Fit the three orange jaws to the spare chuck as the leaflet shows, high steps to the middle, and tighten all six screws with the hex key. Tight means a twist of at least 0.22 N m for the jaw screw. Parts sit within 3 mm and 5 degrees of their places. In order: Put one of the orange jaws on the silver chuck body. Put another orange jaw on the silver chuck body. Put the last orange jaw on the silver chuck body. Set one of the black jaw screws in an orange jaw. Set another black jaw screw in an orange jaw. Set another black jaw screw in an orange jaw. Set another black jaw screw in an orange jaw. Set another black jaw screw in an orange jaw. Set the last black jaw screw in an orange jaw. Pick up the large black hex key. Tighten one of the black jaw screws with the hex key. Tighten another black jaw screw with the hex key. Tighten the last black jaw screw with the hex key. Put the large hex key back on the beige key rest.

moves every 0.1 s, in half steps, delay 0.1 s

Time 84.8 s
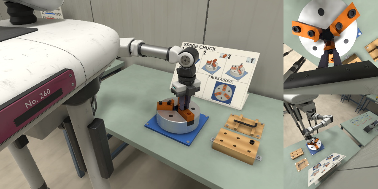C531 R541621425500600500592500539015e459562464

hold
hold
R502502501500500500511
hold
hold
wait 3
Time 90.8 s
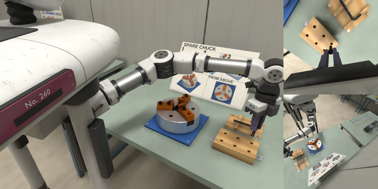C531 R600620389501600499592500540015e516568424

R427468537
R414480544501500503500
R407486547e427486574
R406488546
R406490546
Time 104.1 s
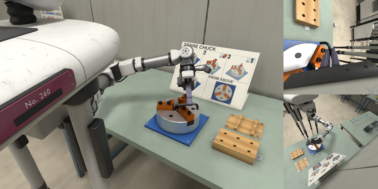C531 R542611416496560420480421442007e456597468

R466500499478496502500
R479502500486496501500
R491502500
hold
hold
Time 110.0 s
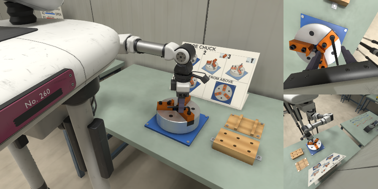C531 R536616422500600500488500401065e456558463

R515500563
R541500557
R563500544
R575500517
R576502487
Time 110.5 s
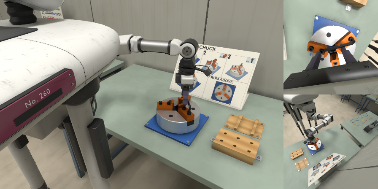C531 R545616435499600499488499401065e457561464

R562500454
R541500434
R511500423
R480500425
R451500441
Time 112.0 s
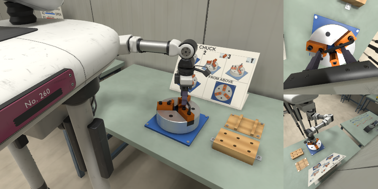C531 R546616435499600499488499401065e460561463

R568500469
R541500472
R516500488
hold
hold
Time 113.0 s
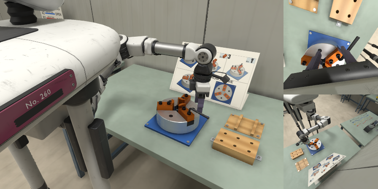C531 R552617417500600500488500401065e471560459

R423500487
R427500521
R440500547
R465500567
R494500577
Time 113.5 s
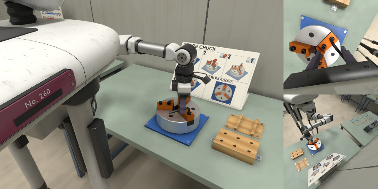C531 R536616423500600500488500401065e454560464

R526500572
R552502559
R570502530
R578500500
R570500468
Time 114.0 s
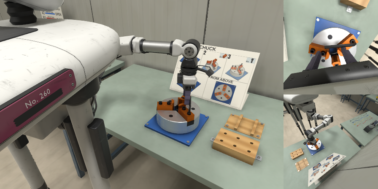C531 R550617435499600499488499401065e463562463

R554500443
R524500429
R493498423
R462500433
R440500451
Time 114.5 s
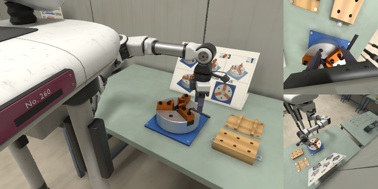C531 R553617417500600500488500401065e472560459

R425500483
R422500512e430504523
R435500542
R458500563
R488500576
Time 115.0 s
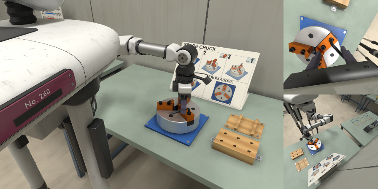C531 R537617421500600500488500401065e458560463

R517502576
R548502561
R568500538
R578500504
R574500475
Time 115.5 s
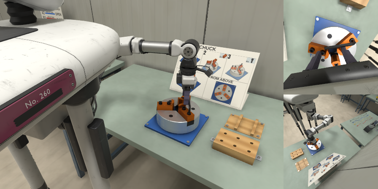C531 R548617435499600499488499401065e462563463

R557500447
R532500431
R499500424
R471500429
R444500448
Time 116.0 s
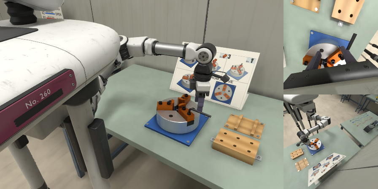C531 R554617418500600500488500401065e472561459

R428500474
R428500501
R437500522
R455500535
R470500538
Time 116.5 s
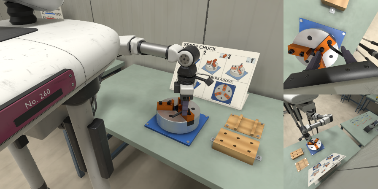C531 R538617418500600500488500401065e460560462

R482500536
R492500530
R500500525
R500500521
R501502519
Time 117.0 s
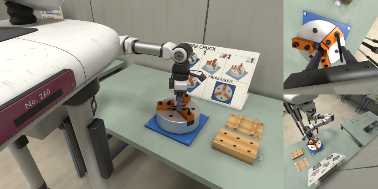C531 R535617425500600499488499401066e453561464

R500502516
hold
R500500512
hold
hold
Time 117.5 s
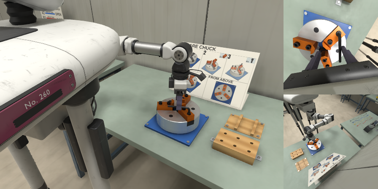C531 R535617426500600498488498401067e452562465

R503502502503502499491
R508502493503506499476
R513502480503514499500e527506497
R517502466502520501468
R516500463502520501500
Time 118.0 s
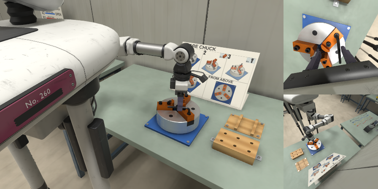C531 R537617424500600500480500402058e454562465

R512500470500516500479
R508500482500510500500
R505502487500506500500
hold
R501500498
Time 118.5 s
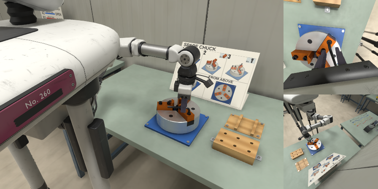C531 R539617417499600500470500405030e461562463

R500500500500500500470
R500500500
hold
hold
hold
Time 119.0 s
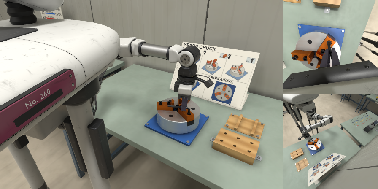C531 R540617417499600500470500405007e461562463

hold
R500498500501500503500
R501496498502498505500
R501486498502498505500
R499478502501498503500
R494478510497492496500
R487482523496486491500
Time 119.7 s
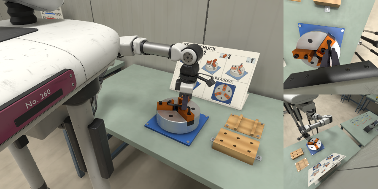C531 R540615417496600501471500404007e463560462

R483490530496480486500
R484496532497480485500
R486500524498484487500
R491500516499490493500
R496500507
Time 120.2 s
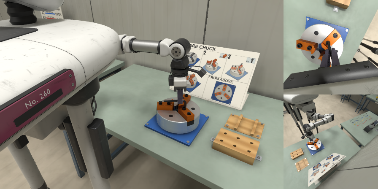C531 R536612424507600498486499401007e450561465

hold
hold
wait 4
R502504501500498500500
R502508501498498499500
R500508500
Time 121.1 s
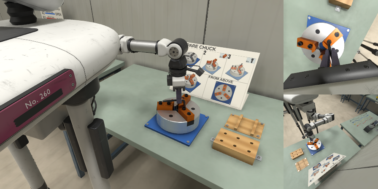C531 R536613425508600499489500401007e449562465

R497508501
R498510499
R500510500
R498506503
hold
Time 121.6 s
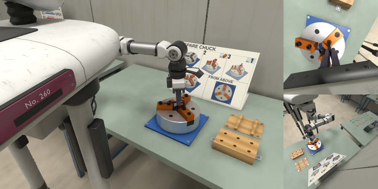C531 R535615425509600498489499401007e448563465

R496502500501500503500
R496500495502498505500
R497500496502492508500
R498500499502490513500
R501500503501506514500
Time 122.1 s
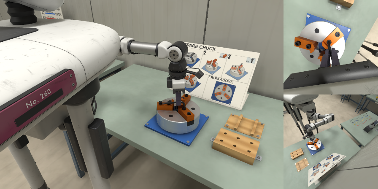C531 R535615425506600499492500400007e450561465

R503500504500520512500
R501502503501512507500
R501504498501494503500
hold
hold
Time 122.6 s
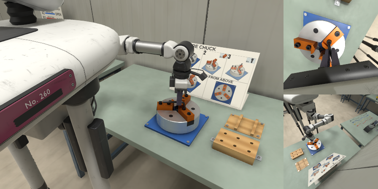C531 R535615425499600500487499401007e454561464

hold
R500500500500500500540
R500500500500500500540
R500500500500500500540
R500500500500500500540
R500500500500500500540
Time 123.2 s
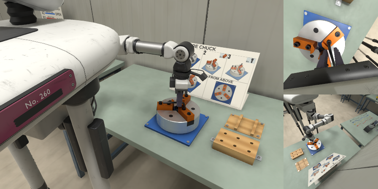C531 R535616425498600500489500401028e454561464

R500500500500500500529
hold
hold
hold
hold
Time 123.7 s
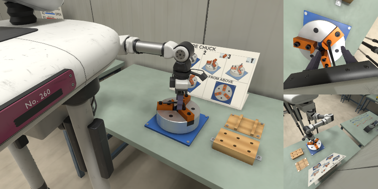C531 R535616425498600500489500401064e454561464

R499500502
R491500509501500498500
R482502520500500496500
R479502534
R483500548
R497500558
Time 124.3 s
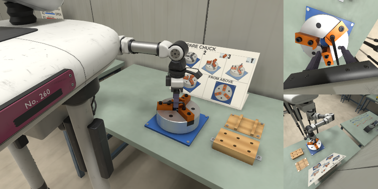C531 R532616431501600500489500401064e448562465

R517500564
R540502559
R563502544
R575500514
R577500486
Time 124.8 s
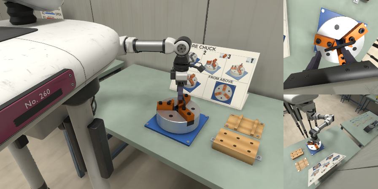C531 R543616444500600499489499401064e455564465

R563500457
R543500435
R511500423
R480500425
R450500442
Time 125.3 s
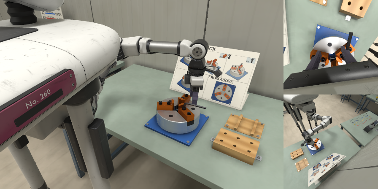C531 R551616428500600500489500401064e466562462

R431498464e455498511
R422500496
R426500525
R445500554
R470500570
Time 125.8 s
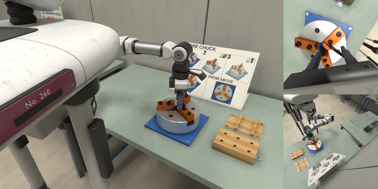C531 R534616427501600500489500401064e453562465

R503502577
R531502572
R557500550
R573500525
R577500490
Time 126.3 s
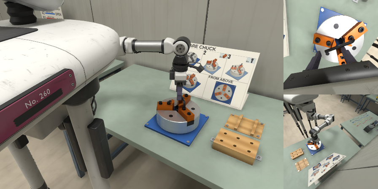C531 R542616444500600499489499401064e454565465

R569500463
R546500438
R520500424
R487500424
R458500435
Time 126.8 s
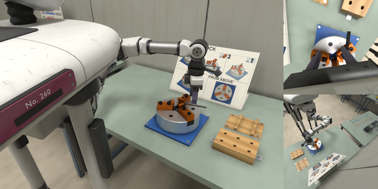C531 R551616429500600500489500401064e466563462

R436500460
R423500487
R425500520
R437500547e425512515
R465500567499500502500e445518513
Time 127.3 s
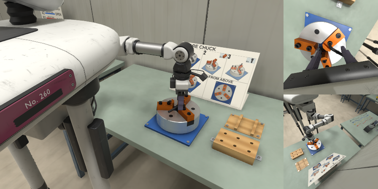C531 R535616427501600500489500401064e454562464

R494500577
R526502572
R552502559
R572500531
R577500502
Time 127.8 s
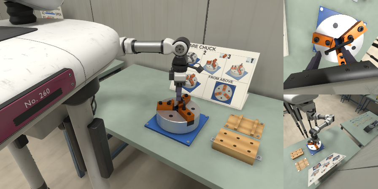C531 R539616444500600499489499401064e450565466

R570500468
R553500442
R525500427
R494500424
R462498433
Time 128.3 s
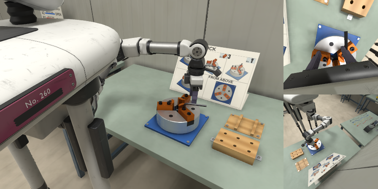C531 R552616432500600500489500401064e466564463

R439498450
R426500481
R424500513
R436502545
R455500564
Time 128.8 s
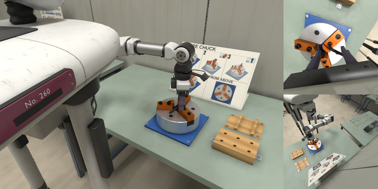C531 R534616428501600500489500401064e451563465

R488500576e466518508
R518500574
R548502561
R568502538
R578500504
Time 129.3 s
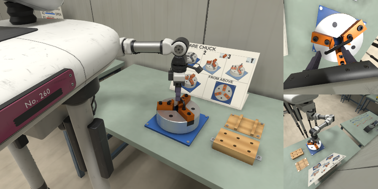C531 R539616444500600499489499401064e449566466

R575500476
R556500449
R532500431
R499500424
R469500428
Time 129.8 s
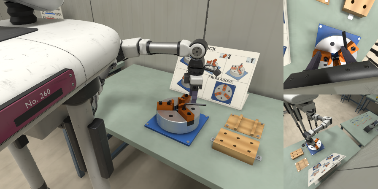C531 R552617431500600500489500401064e467564462

R442500447
R429500472
R428500501
R437500522
R455500535
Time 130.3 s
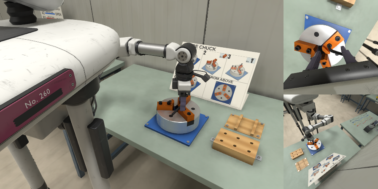C531 R537617425501600500489500401064e457563464

R471500539
R484500537
R491500532
R498500524e491512504
R500500521
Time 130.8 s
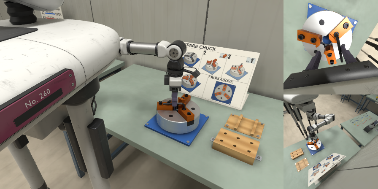C531 R531616433500600499489499401065e446564466

R501502519
R502502517
R501500514
hold
hold
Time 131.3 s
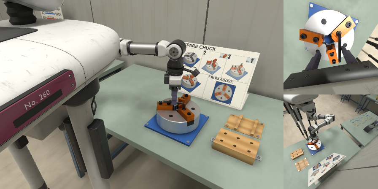C531 R531616435500600499488499401067e446566467

R504502505503502499492
R507502495503506499476
R513502480503514499500
R518502467503518499468
R518502467503518499500
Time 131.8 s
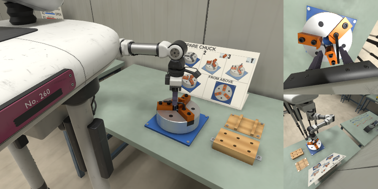C531 R533617431500600499479500402038e449566466

R516502472500516500492
R509502480500512500500
R505500487500506500500
hold
hold
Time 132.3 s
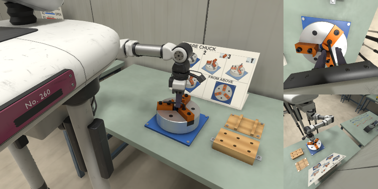C531 R536617426500600500470500405030e454566466

R500500500500500500470
hold
hold
hold
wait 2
R500498500501498503500
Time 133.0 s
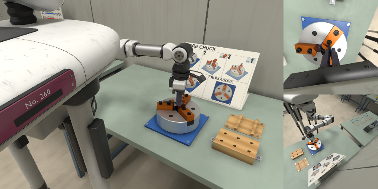C531 R536617426500600500470500405007e454566466

R502496501502498505500
R502488501502498505500
R501480503
R501474510501496498500
R502470522500492496500
